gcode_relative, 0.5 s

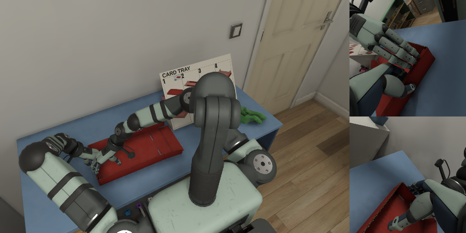R 453 180 66, 0 2 -100, 6 100 2, 81, tips 12 -11 103, 18 89 104, 3 89 105, -10 90 102. L 516 230 30, 3 10 -99, 20 97 11, 2, tips 14 -34 103, 18 -49 105, 3 -47 103, -11 -48 102. Base. Camera -152 192 911, 62 -34 -71, -48 -88 0

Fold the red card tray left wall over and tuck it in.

T1 G91 G1 X-0.1 Y-0.1 Z-2.3
T2 G91 G1 X0.0 Y0.0 Z0.0 A0.0 B0.0 C0.0 S0.0
